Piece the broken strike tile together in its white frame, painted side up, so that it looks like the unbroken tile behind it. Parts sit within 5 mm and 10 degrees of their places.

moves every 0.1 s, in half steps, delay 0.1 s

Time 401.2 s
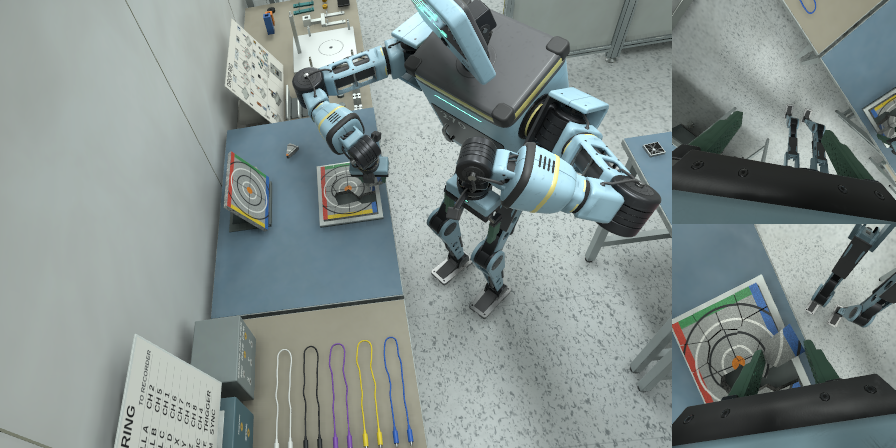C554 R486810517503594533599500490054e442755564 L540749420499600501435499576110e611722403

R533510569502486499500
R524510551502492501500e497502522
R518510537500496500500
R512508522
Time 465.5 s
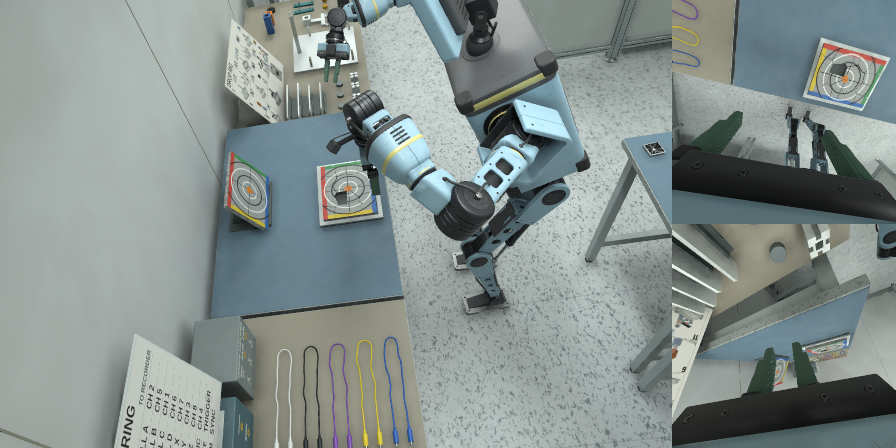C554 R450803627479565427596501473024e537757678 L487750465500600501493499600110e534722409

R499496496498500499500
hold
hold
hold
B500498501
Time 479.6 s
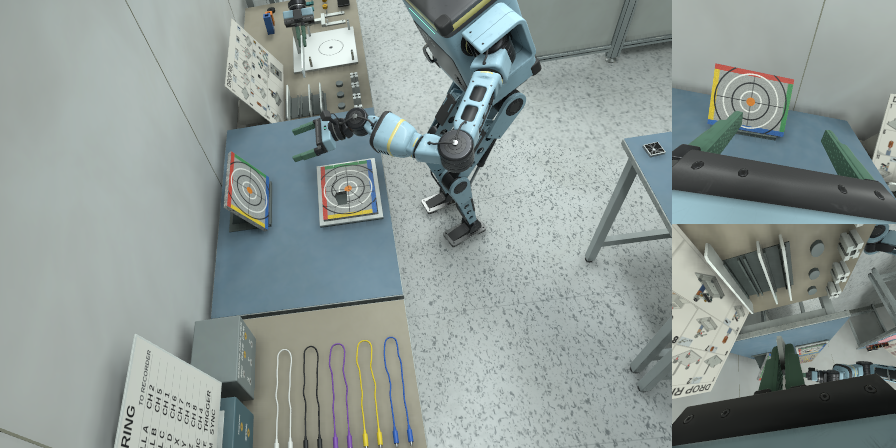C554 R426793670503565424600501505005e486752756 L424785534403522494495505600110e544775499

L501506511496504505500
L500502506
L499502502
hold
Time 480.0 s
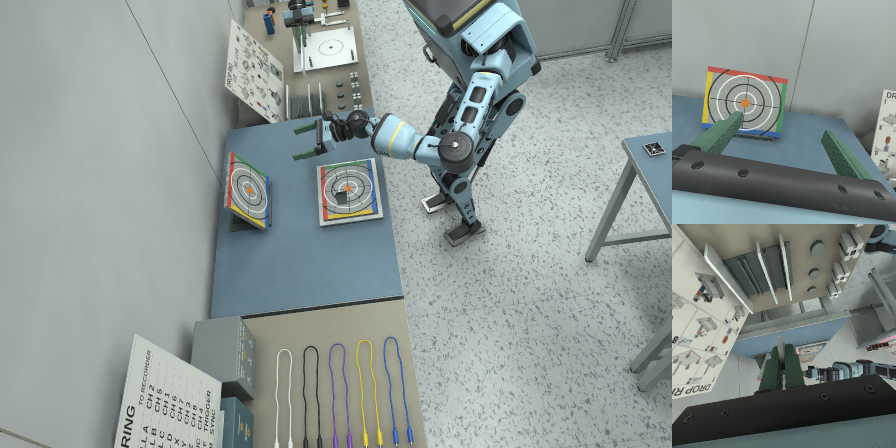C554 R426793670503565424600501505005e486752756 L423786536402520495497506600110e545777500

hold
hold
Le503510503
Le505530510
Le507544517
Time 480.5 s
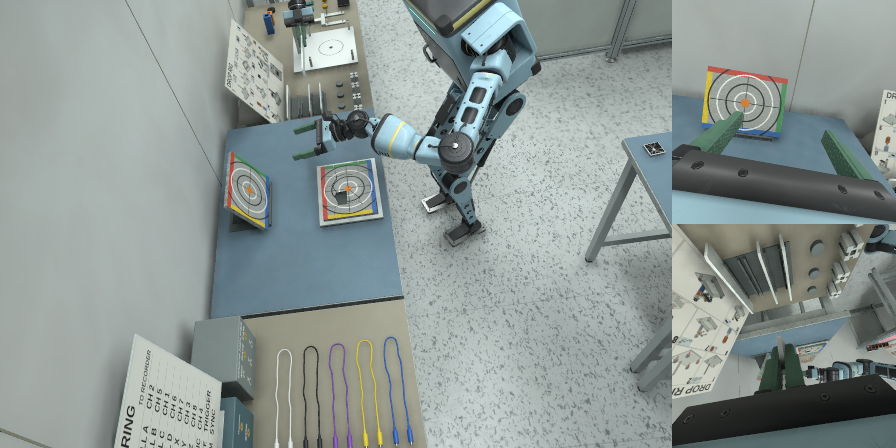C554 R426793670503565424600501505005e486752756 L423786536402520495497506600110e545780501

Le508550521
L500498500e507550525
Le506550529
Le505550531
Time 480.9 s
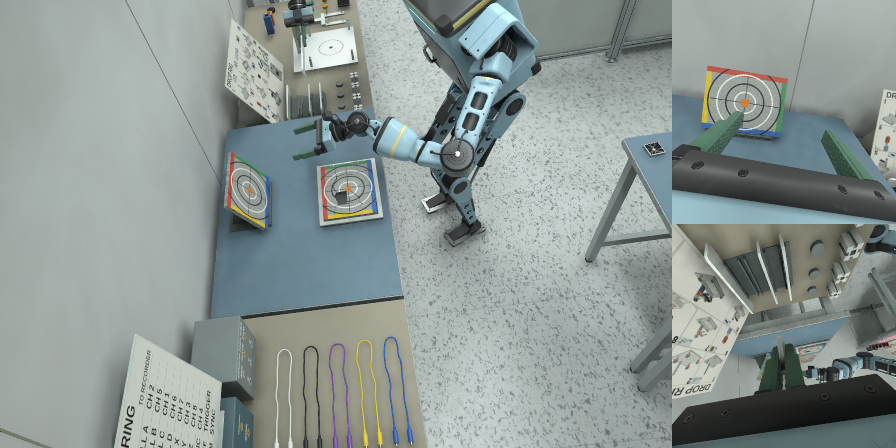C554 R426793670503565424600501505005e486752756 L424786536402520496497506600110e546790506

Le502550534
L500500500e501550538
Le500546542
Le499546546
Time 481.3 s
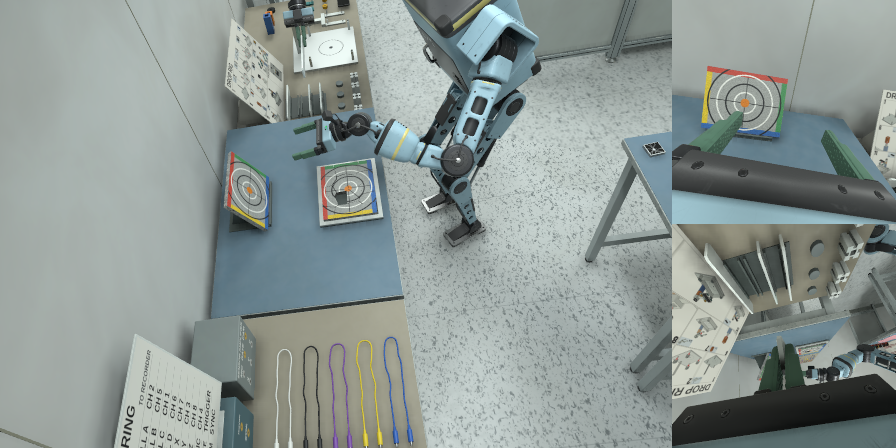C554 R426793670503565424600501505005e486752756 L424786535402520496497506600110e547801514

Le498538541
hold
hold
hold
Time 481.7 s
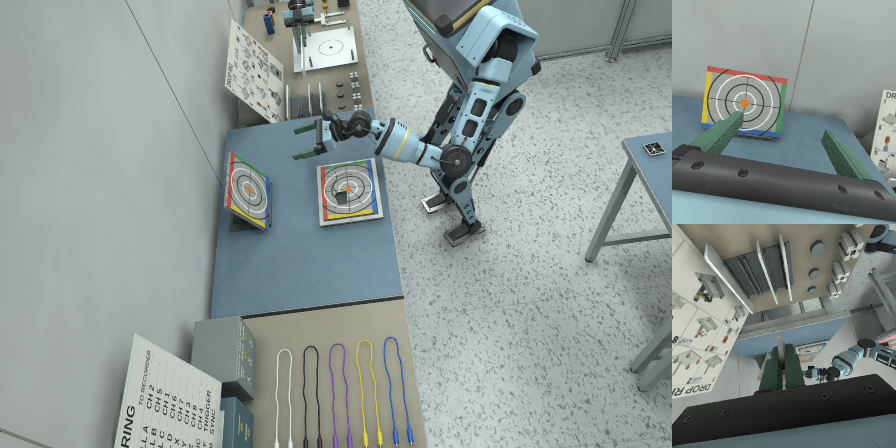C554 R426793670503565424600501505005e486752756 L424786535402520495497506600110e546806519

hold
Le500504506
L500498500e497518522
Le495530543
Le494536555
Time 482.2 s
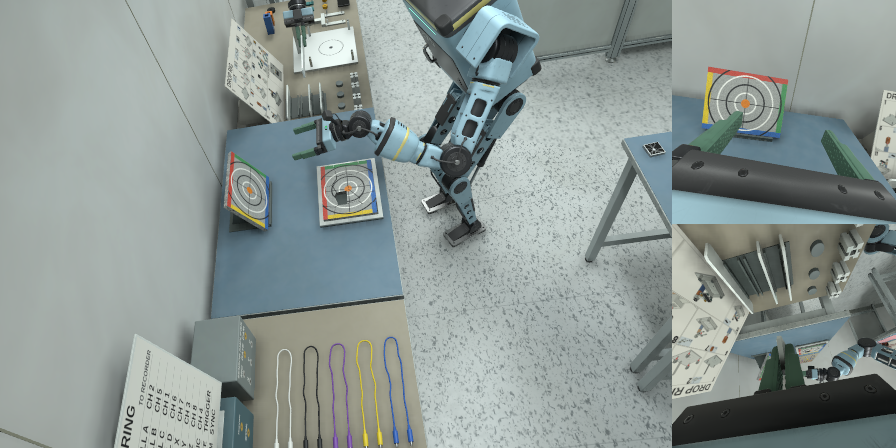C554 R426793670503565424600501505005e486752756 L424786535402520496497506600110e546809524

Le491534558
L500502500500500500500e490532560
Le487526563
Le486522567
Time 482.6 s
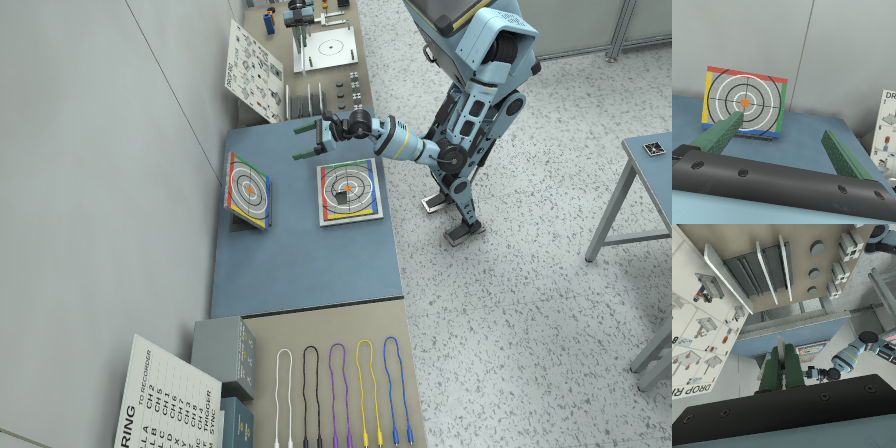C554 R426793670503565424600501505005e486752756 L424786535402520496497506600110e544816537

Le489514549
hold
hold
hold
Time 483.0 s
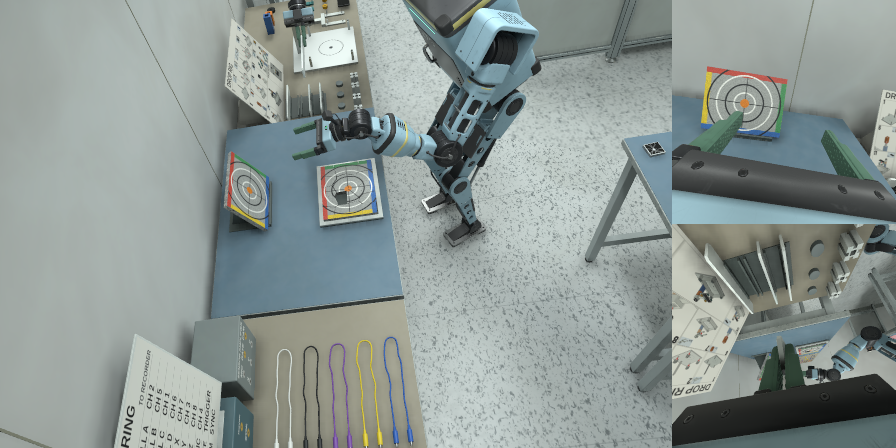C554 R426793670503565424600501505005e486752756 L424786536402520496497506600110e542818543

hold
hold
B499500503
B497501510
B494502519
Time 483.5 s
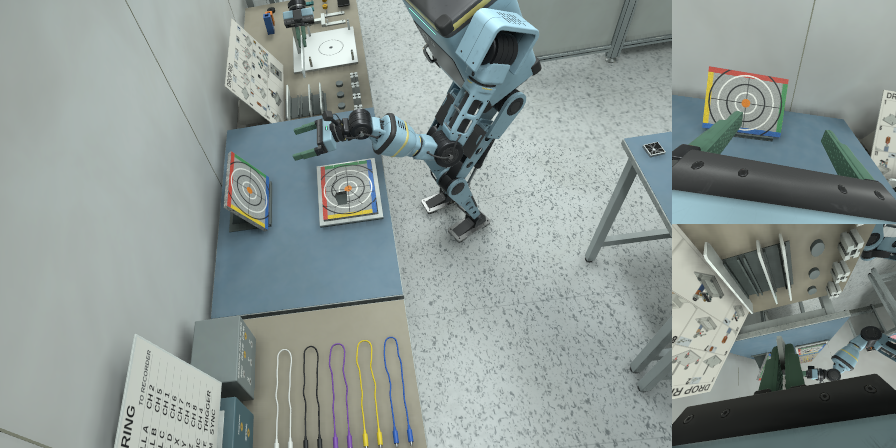C554 R425793668504565424600501507005e485752755 L425786534402520494496506600110e544818543

B492502527
B490502535
B487503542
B485504550
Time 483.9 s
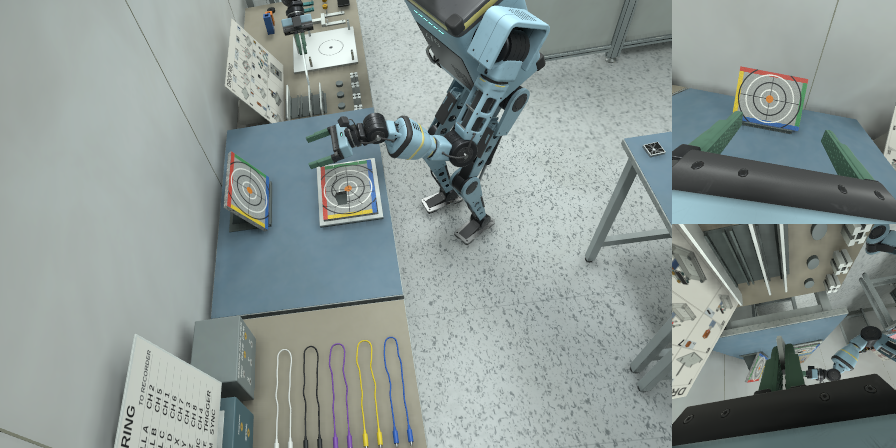C554 R427793654512565425599501517005e477752746 L441786520403520484485506599110e558818542

L502498499 B483504556
B481504562
B480504567
B479504571
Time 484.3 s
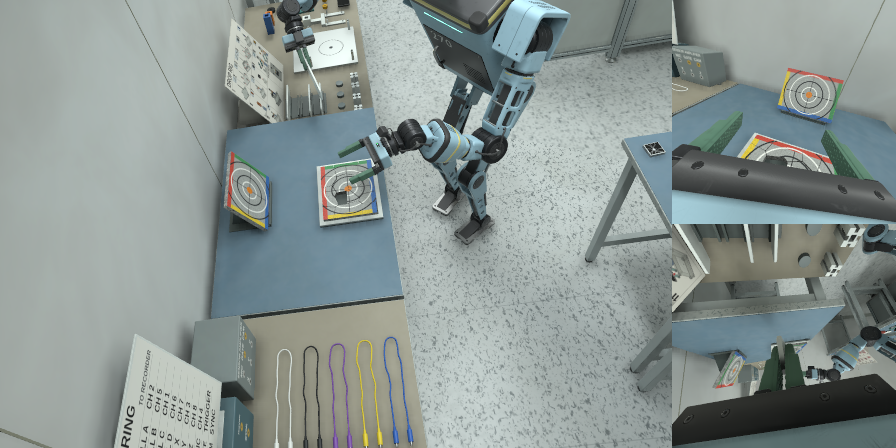C554 R434793629526565429594501535005e466752729 L473786500408520466467506594110e584818543

B477504574
B476505577
B476505579
B476505581
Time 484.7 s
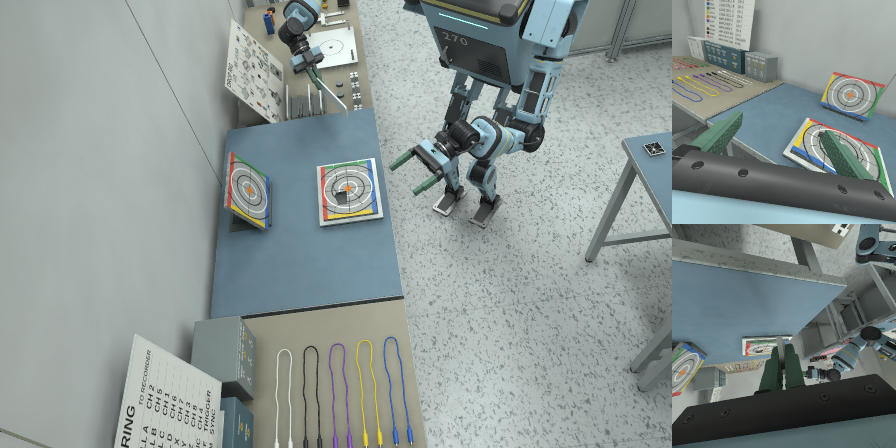C554 R449793600542565437583501556005e456752705 L517786484418520446446506584110e614818552

B476504581
B476504580
B476505578
B477505576
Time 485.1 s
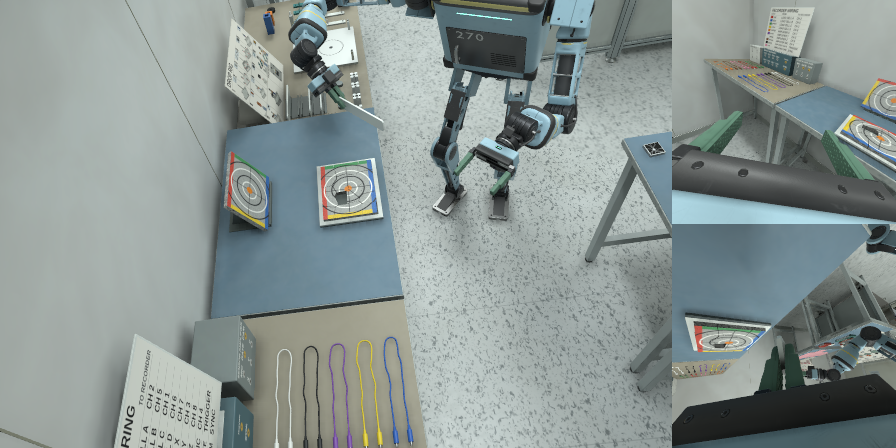C554 R471793574557565449566501575005e453752678 L565786479434520427427506568110e643818568

B478504572
B480504568
B481504564
B483504557
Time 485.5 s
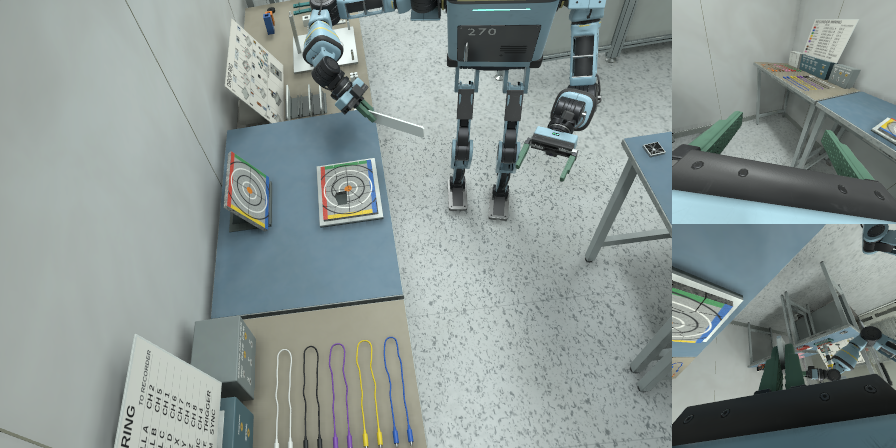C554 R495793557566565462549501587005e455752654 L607786484451520415414506551110e665818588

B485503551
B487503544
B489503537
B491502529
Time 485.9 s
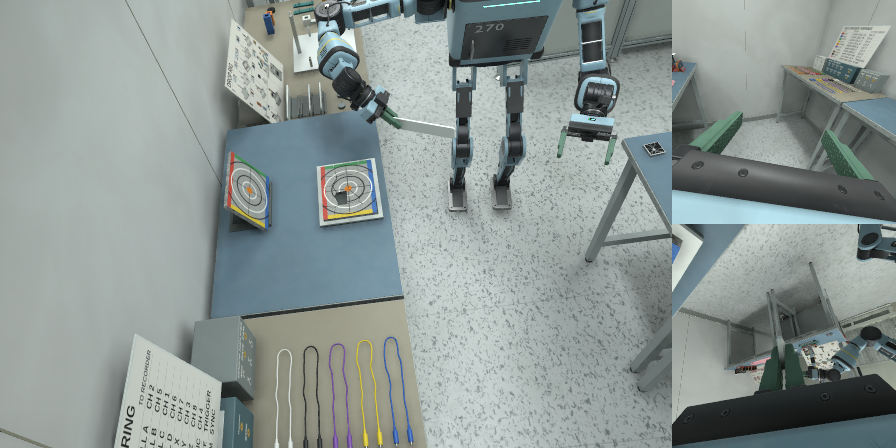C554 R512793549571565472536501593005e459752639 L634786492463520409408506538110e676818603

B494501521
B496501512
hold
hold
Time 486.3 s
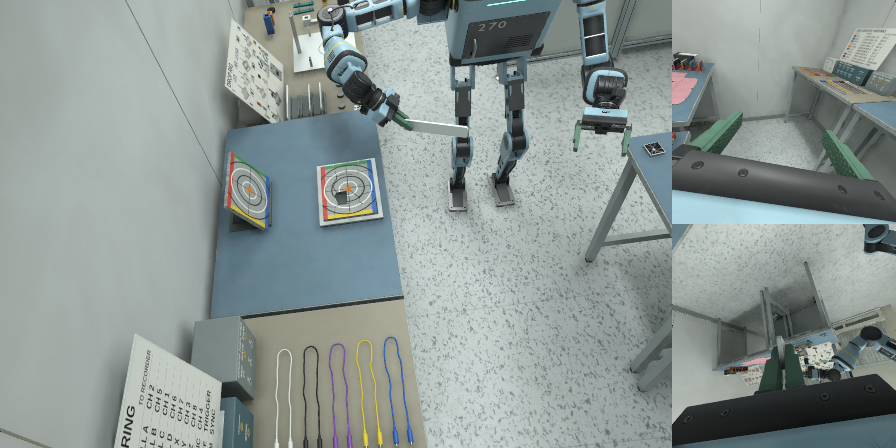C554 R518793547572565475532501595005e461752635 L642786495467520408406506534110e679818608

hold
hold
hold
R501500498499500502500
R503498490493496510500
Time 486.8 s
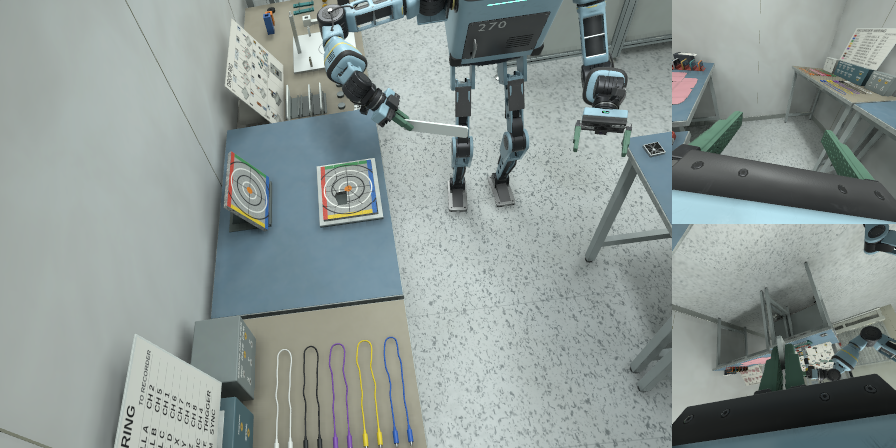C554 R518793547572565475532501595005e461752635 L641786495467520408406506534110e679818608

R508496481485492521500
R514496469475486532500
R518494455467482546500
R522492442457478560500
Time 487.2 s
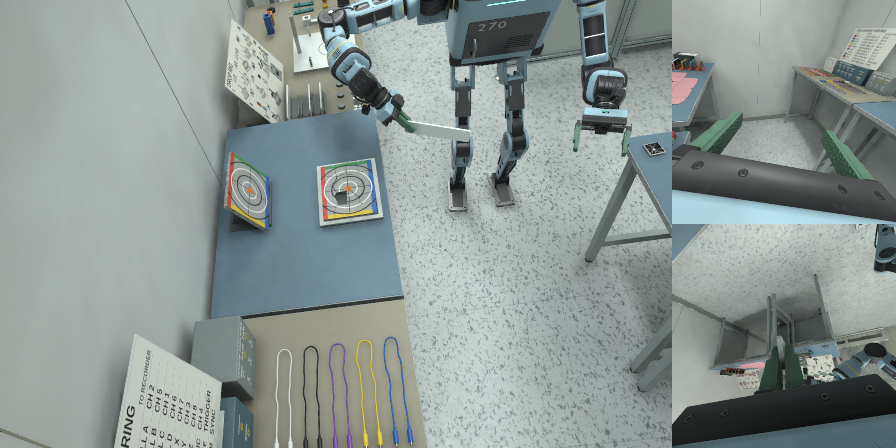C554 R519793543563572471525516596005e462753632 L641786495467520408406506534110e679818608

R526486430449474570500
R527482425446472575500
R528480423443470577500
R528478423443470577500e533504435
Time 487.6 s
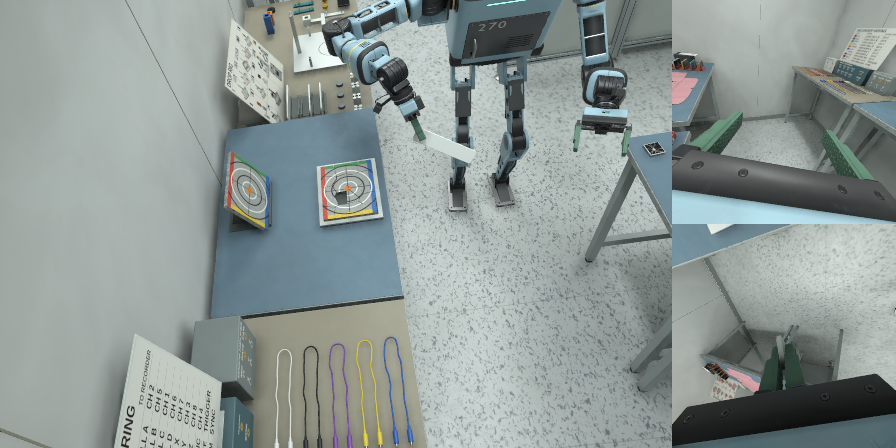C554 R524790528529582452488553584005e466755618 L641786495467520408406506534110e679818608

R529474425445472577500
R531472426445470577500
R535472425445470577500
R535472425445470577500e537518453
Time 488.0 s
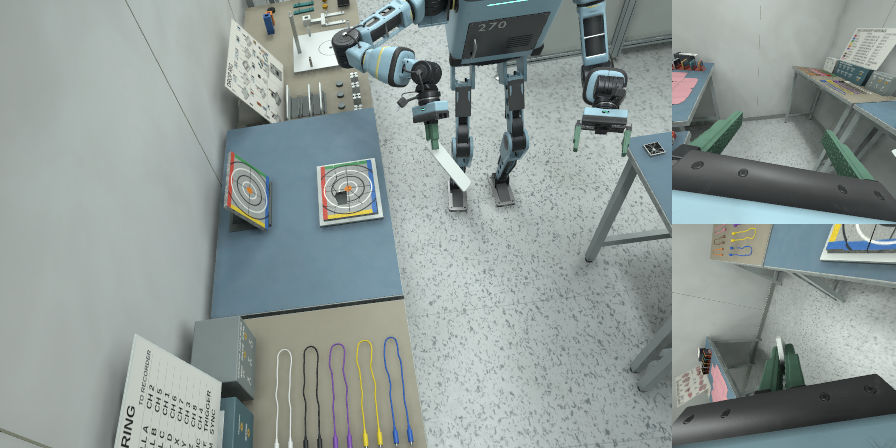C554 R532783509497559419431558544005e476758601 L641786495467520408406506534110e679818608

R537470428445470577500e535516461
R540470431445470577500e533518466
R543472434446472575500e533520468
R538476443452474567500e528516475
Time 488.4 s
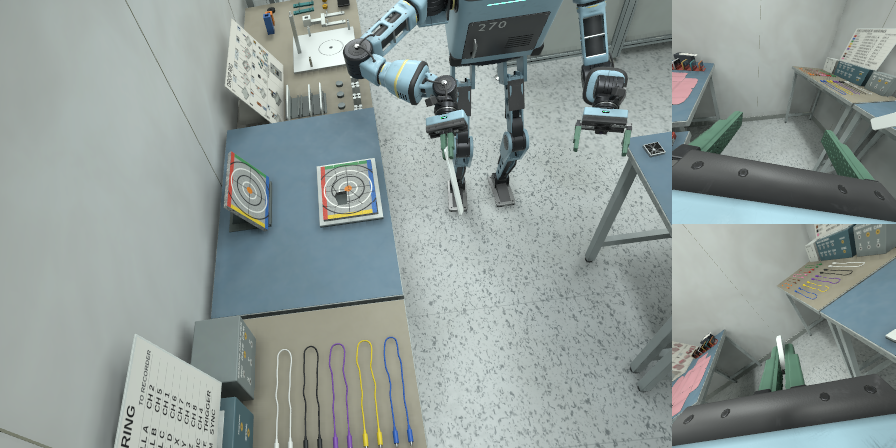C554 R541776493495517402402518508005e484762593 L641786495467520408406506534110e679818608

R531482455462480555500
R522488469473486542500
R515498479483490528500
R505498489491494514500
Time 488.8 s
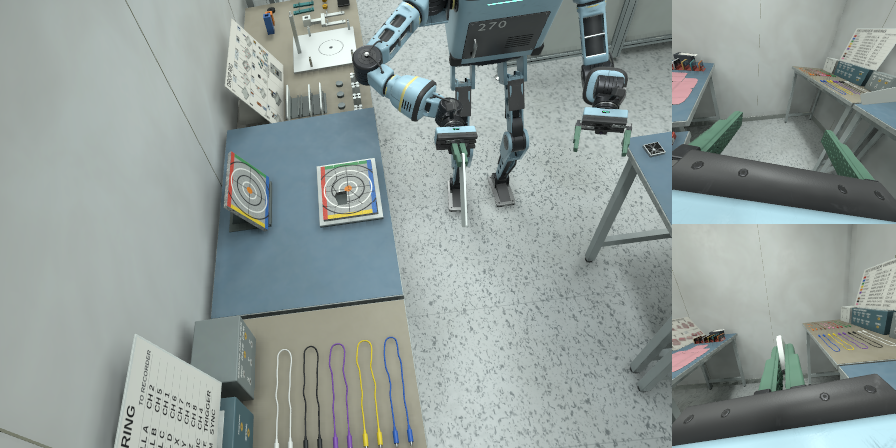C554 R547772484507490401402481495005e488764590 L641786495467520408406506534110e679817608

R501500496
hold
hold
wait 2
Re501520504
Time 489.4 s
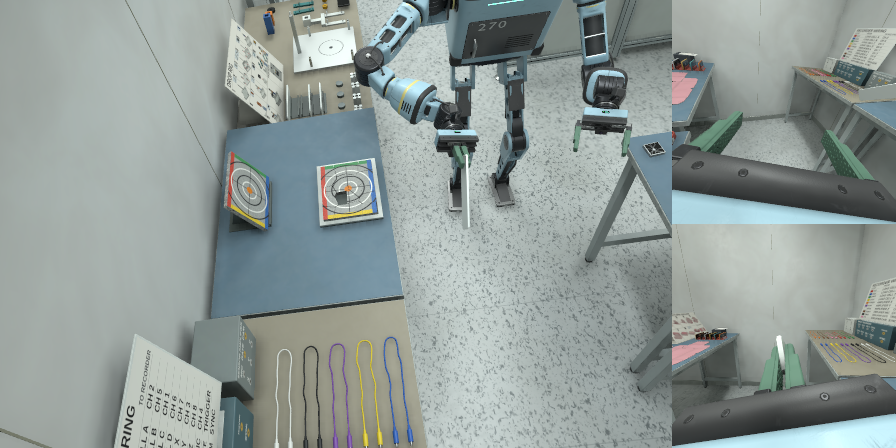C554 R548772483509489401403478493005e488764590 L641786495467520408406506534110e679817608

Re501544511
Re504554514
R500500500e508554515
R500500500e512554516
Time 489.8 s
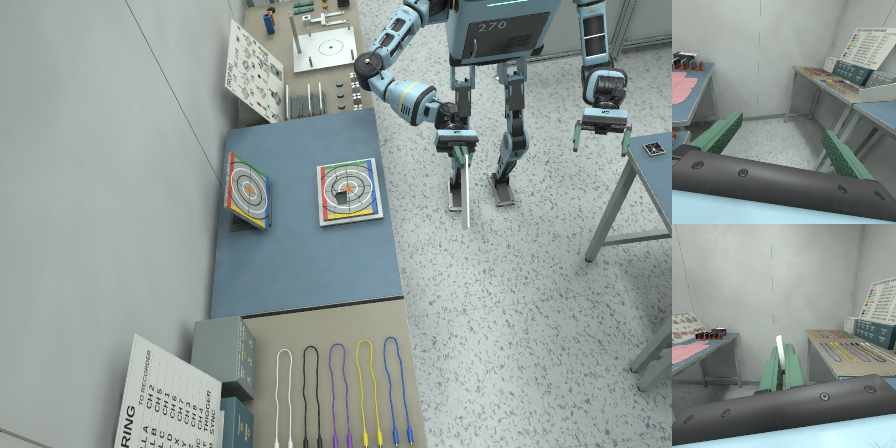C554 R548772483509489401403477493005e489774592 L641786495467520408406506534110e679818608

Re514556515
Re516554515
R499502502e521554515
Re524552516
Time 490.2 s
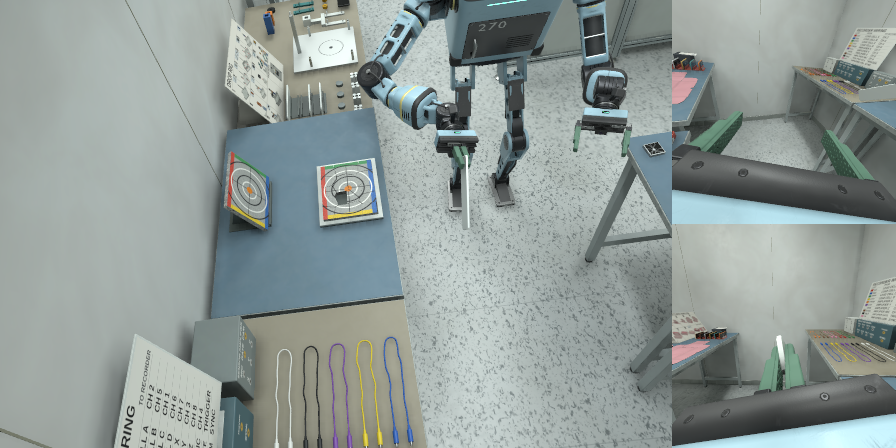C554 R548772483509489401403477493005e493786596 L641786495467520408406506534110e679818608

Re529554515
Re534552512
R500502500e538550514
Re540546512
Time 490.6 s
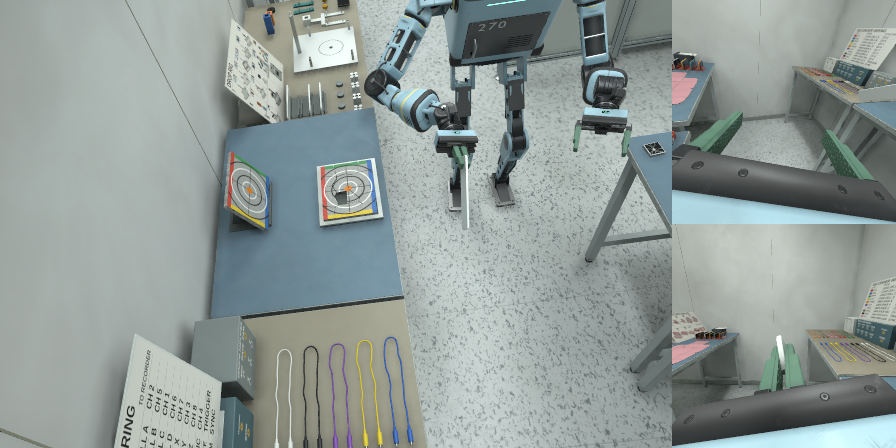C554 R548772483510488401403477493005e499797599 L641786495467520408406506534110e679817608

Re543546511
R500502500e545544512
Re547538510
R502500501e550534509
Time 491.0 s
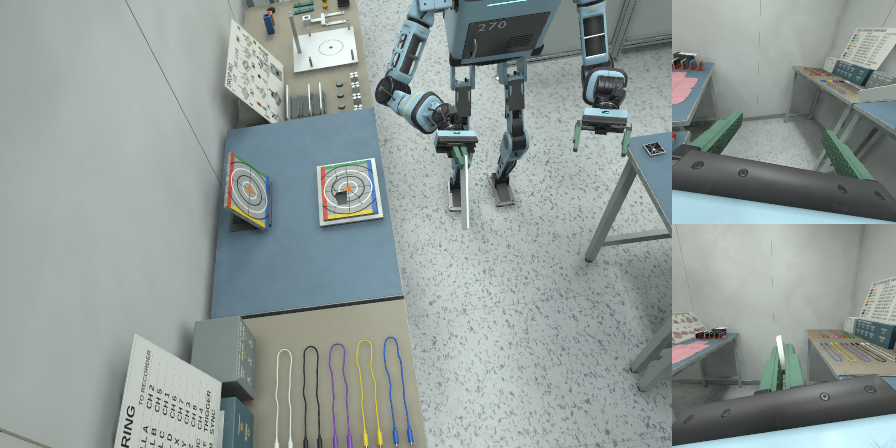C554 R548772483510488401403477493005e506804601 L641786495467520408406506534110e679818608

Re550534509
Re552530508
Re553526506
R500500500500500500500e553522506
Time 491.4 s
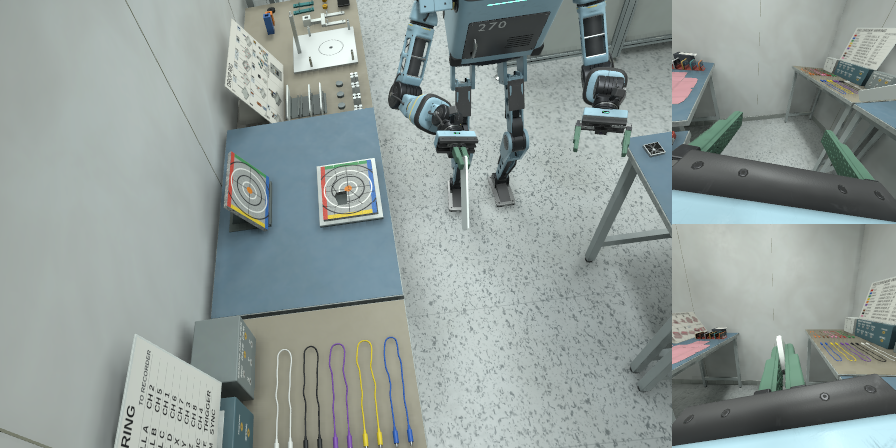C554 R548772483509488401403477494005e520813603 L641786495467520408406506534110e679817608

Re553520506
Re549516503
R502500501
hold
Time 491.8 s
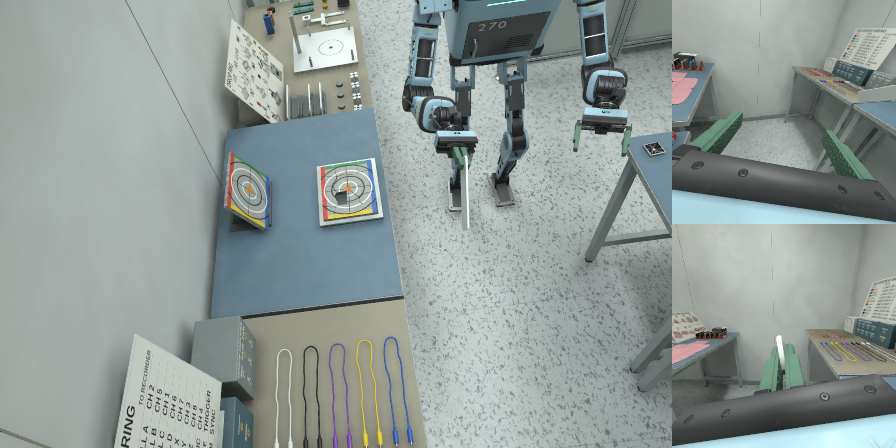C554 R548772483509488401403477494005e529816604 L641786495467520408406506534110e679818608

hold
hold
hold
R500504500 L500504500
R500512500502500501500e504510499 L500512500e502510501
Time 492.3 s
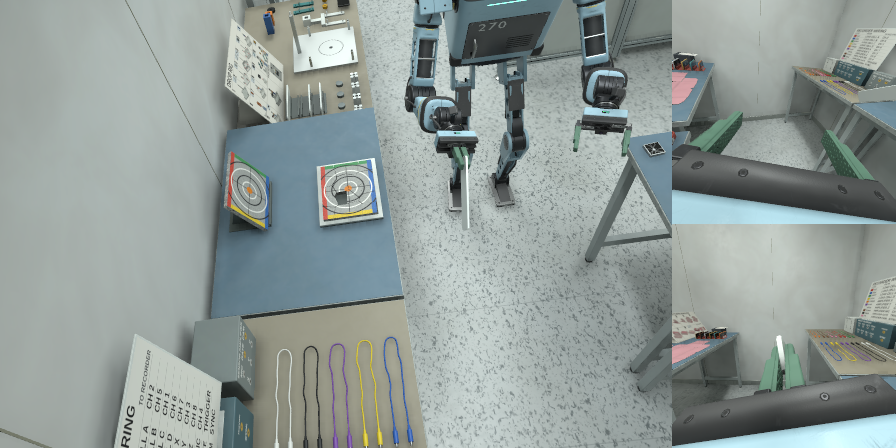C554 R548772483509488401403477494005e529816604 L641786495467520408406506534110e679818608

R500520500e502520499 L500520500e505518497
R500524500e501528496 L500526500502500501500e506526495
R500526500e499534496 L500528500e504532495
R500534500e499540496 L500536500e503540497
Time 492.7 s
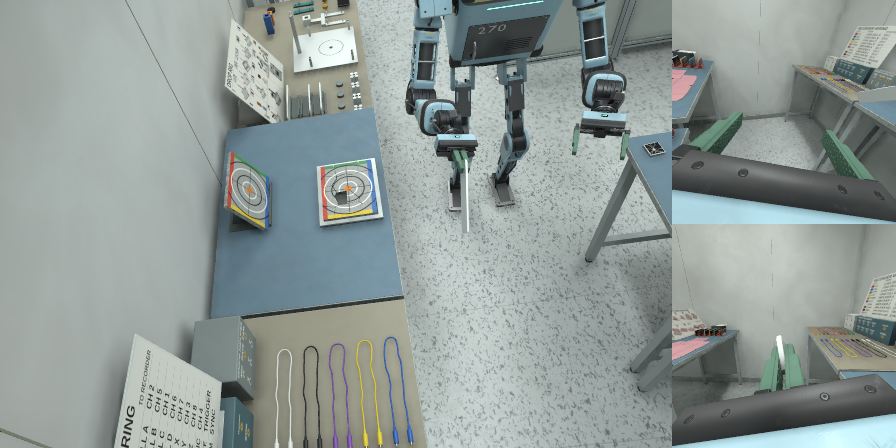C554 R548777483509489401403477494005e529822604 L641791495467521408406506535110e680823607

R500538500e499544496 L502538501e503544497
R500542500e501546496 L502542501e503546497
R500546500e502548499 L500548500e504546499
R500544500e502546501 L498546499e502544499
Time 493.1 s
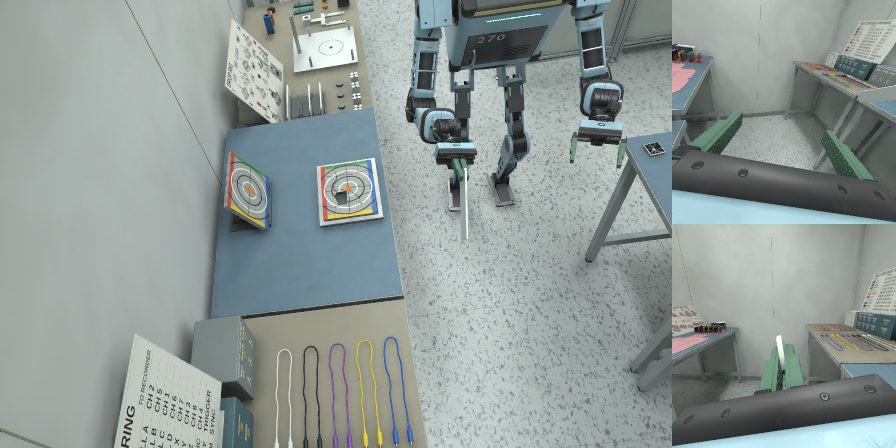C554 R548787483509489401403477494005e529832604 L642801495467521408406506534110e681833607

R500542500e501544498 L500542500e502542499
R500538500e501542498 L500536500e501542498
R500538500e501540498 L500536500e501540498
R500538500e501540498 L500538500e501540498
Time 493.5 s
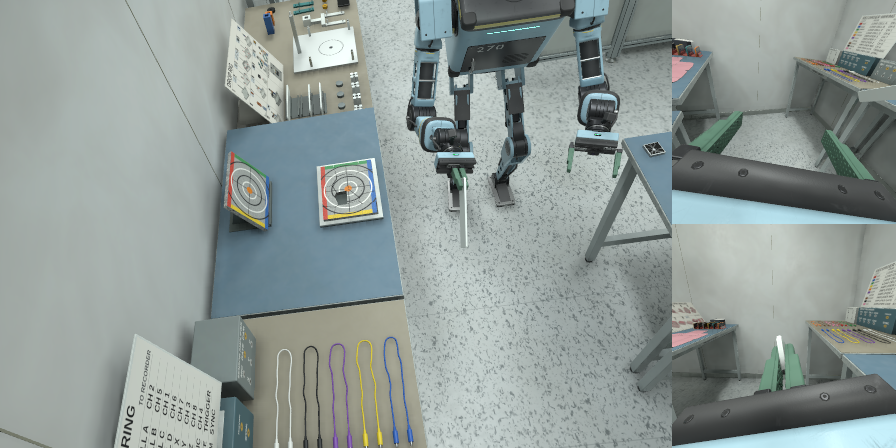C554 R548797483509489401403477494005e529842604 L641810495467520408406506534110e681843607

R500538500e501540498 L500540500e502540499
R500536500e501540498 L500538500e502540499
R500538500e501540498 L500538500e502540499
R500538500e501540498 L500538500e501540498
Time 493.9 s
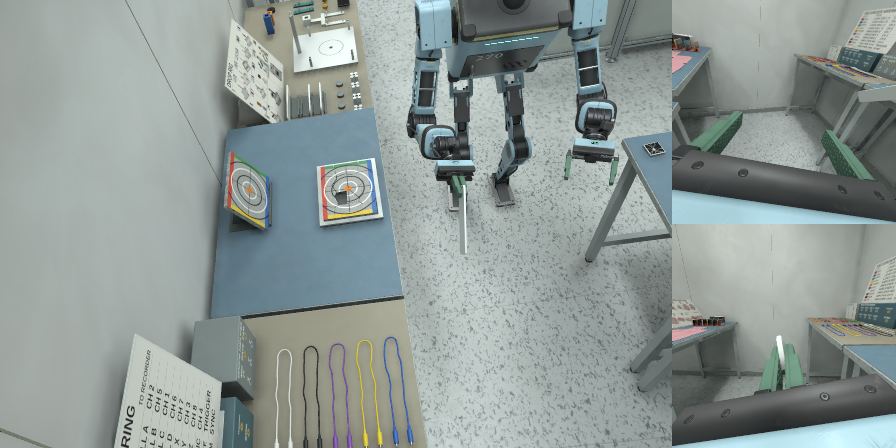C554 R548805483509489401403477494005e529851603 L641819495467520408406506534110e681852607

R500542500e500542500 L500542500e500540500
R500540500e500542500 L500542500e502540499
R500538500e501540498 L500538500e502540499
R500536500e499540498 L500538500e501540498
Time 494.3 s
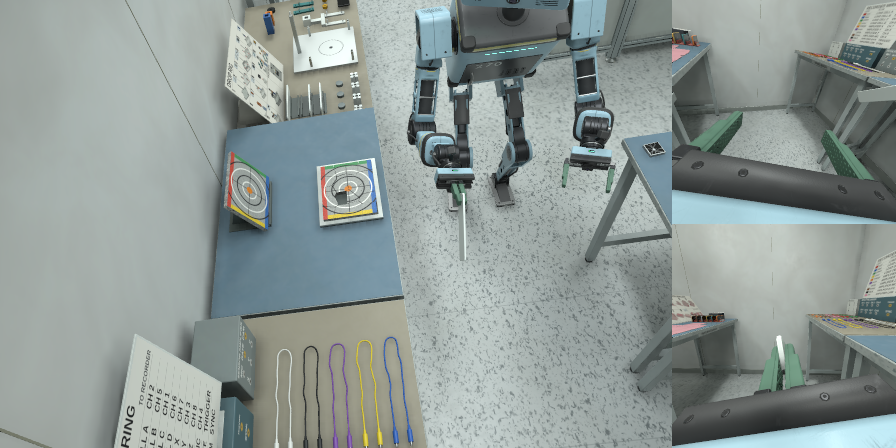C554 R548814483509489401403477494005e529860603 L641828495467520408406506534110e682861606

R498538499e499542498 L500538500e501542498
R500542500e501544498 L500542500e501544498
R500544500e501544498 L501542498e501544496
R501540498e501544496 L501540498e501542496
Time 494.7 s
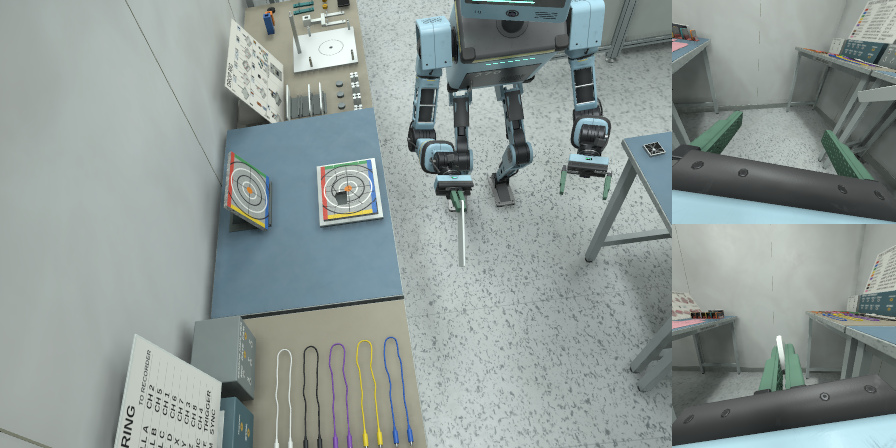C554 R548822483509489401403477494005e529867603 L641836495467520408406506534110e682868606

R500538500e499544496 L500540500e501544496
R500542500e499546498 L500544500e503546497
R500542500e499546496 L500542500e501546496
R500542500e501546496 L500542500e501546496
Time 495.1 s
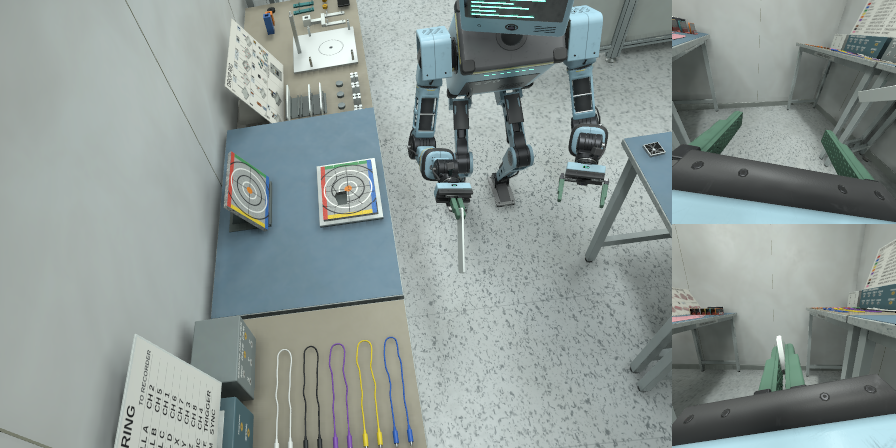C554 R548833483509489401403477494005e529880602 L641846495467521408406506534110e682880605

R500540500e499546496 L500540500e502546494
R501538498e500546494 L500538500e502546492
R501540498e500546494 L500540500e500546494
R500538500e500546494 L500540500e500546494
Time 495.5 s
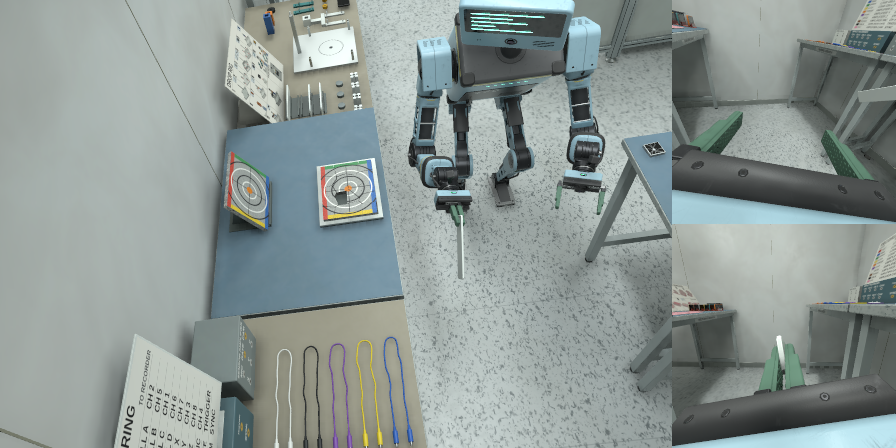C554 R548842483509489401403477494005e529890601 L641855495467520408406506534110e682891604

R500538500e498548493 L500540500e500546492
R500538500e498548493 L500540500e502548492
R500540500e500548494 L500538500e500548492
R500538500e500548494 L500538500e500548492
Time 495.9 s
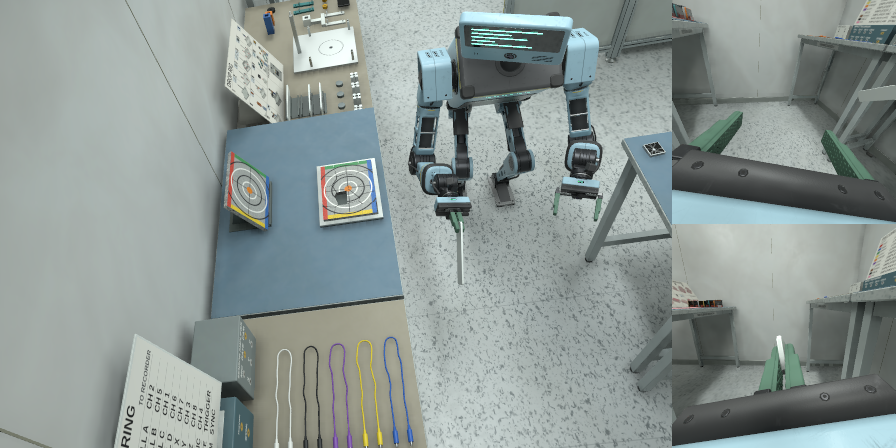C554 R548850483509489401403477493005e528901600 L641864495467521408406506535110e683901602

R500540500e500548494 L500540500e502548492
R498538499e498548493 L500538500e502546492
R499536502e498546493 L500538500e500546492
R499536502e500546494 L500536500e500546492
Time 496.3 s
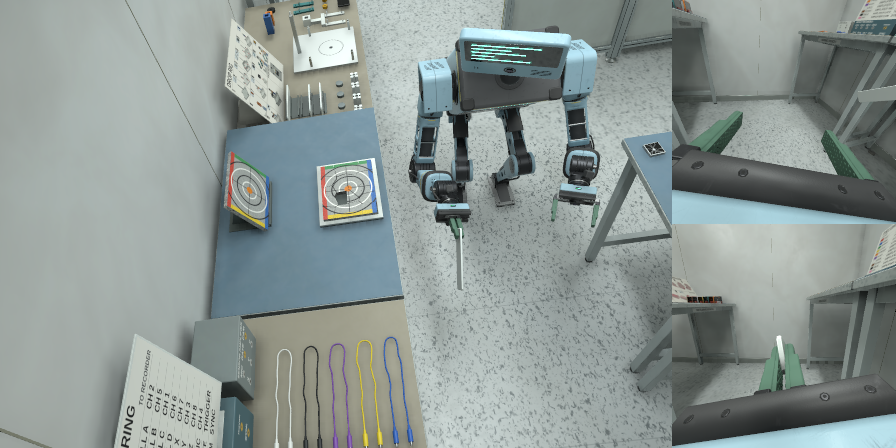C554 R548858483509489401403477493005e528909599 L641872495467520408406506534110e683909601

R500536500e499546496 L500538500e502544494
R500536500e499542496 L500536500e504542495
R500532500e499540496 L500532500498500499500e504540495
R499528502498500499500e500538494 L500528500e502538492
